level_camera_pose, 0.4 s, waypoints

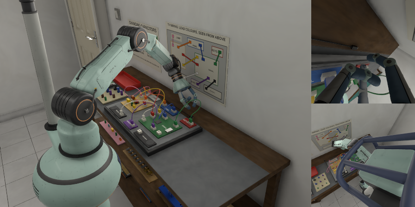R 125 690 1177, 35 77 -54, 42 -64 -64, 28, tips 0 28 102, 16 9 147, -17 10 147. Base. Camera 758, -4 49 87, 100 8 0
R531672544535577446542436436028t500500500i500500500m500500500 B500500500

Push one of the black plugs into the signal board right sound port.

R532685546534577445541436435028t500500499
